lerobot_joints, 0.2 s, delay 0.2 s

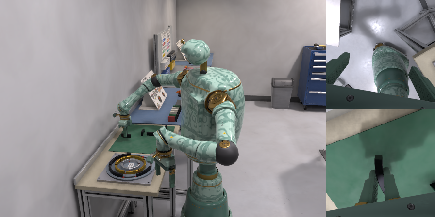R joints 66 71 -94 85 102 -70 68, 404 -485 901, 1 0 -100, -53 -85 -1, 12. L joints 56 69 -65 129 108 -109 108, 337 296 1024, 0 0 -100, 27 -96 0, 110. Torso joints 436. Base. Camera 634 1437 1804, -24 -91 -35, -96 26 -3
{"right_j1.pos": 66.2, "right_j2.pos": 70.9, "right_j3.pos": -93.8, "right_j4.pos": 85.2, "right_j5.pos": 101.9, "right_j6.pos": -70.0, "right_j7.pos": 67.8, "right_grip.pos": 11, "left_j1.pos": 55.6, "left_j2.pos": 68.8, "left_j3.pos": -65.3, "left_j4.pos": 128.8, "left_j5.pos": 108.2, "left_j6.pos": -109.0, "left_j7.pos": 107.9, "left_grip.pos": 100, "t1.pos": 435.9, "forward.pos": 0.0, "left.pos": 0.0, "turn_left.pos": 0.0}

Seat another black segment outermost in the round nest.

{"right_j1.pos": 68.0, "right_j2.pos": 72.4, "right_j3.pos": -91.9, "right_j4.pos": 93.2, "right_j5.pos": 101.7, "right_j6.pos": -76.2, "right_j7.pos": 53.2, "right_grip.pos": 0, "left_j1.pos": 55.6, "left_j2.pos": 68.8, "left_j3.pos": -65.3, "left_j4.pos": 128.8, "left_j5.pos": 108.1, "left_j6.pos": -108.9, "left_j7.pos": 107.8, "left_grip.pos": 100, "t1.pos": 436.0, "forward.pos": 0.0, "left.pos": 0.0, "turn_left.pos": 0.0}
